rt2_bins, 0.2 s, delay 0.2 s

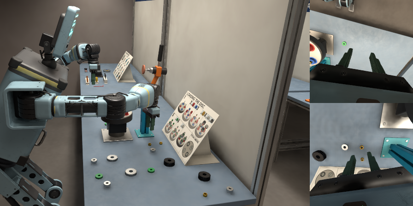R 625 -79 116, -1 0 -100, -24 97 0, 35. L 349 357 262, 0 0 -100, 0 100 0, 52. Base. Camera 247 -1392 719, 27 91 -32, 96 -27 6

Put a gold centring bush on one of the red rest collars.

0 128 128 113 128 128 128 173 128 128 128 128 128 128 135 128 128 128
